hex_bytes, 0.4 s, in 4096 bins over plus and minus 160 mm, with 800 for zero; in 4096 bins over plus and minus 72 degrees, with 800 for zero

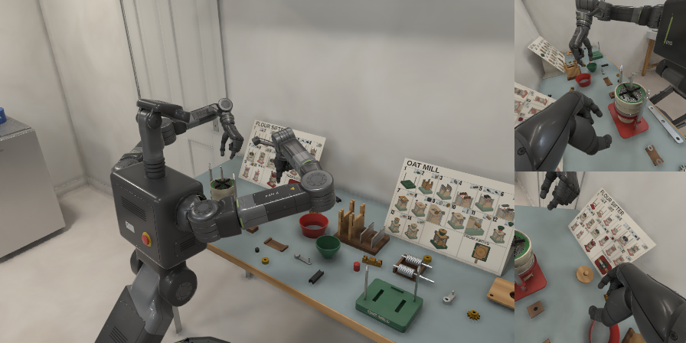R 42 767 1439, -12 99 -3, 21 6 98, 23, tips 15 20 124, 15 73 125, 7 44 74, -10 40 66, -21 39 60. L -176 764 1663, -31 88 -36, -75 1 66, 23, tips 15 -20 125, 15 -73 126, 7 -44 74, -10 -40 66, -21 -39 60. Base. Camera 991, -3 46 89, 100 6 0

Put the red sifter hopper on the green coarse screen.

52376F9267C57AB878C2B8008008008008008008008008008008008008008008008047FC7FF800800800C1F800800800800800800800800800800800800800800800800800800
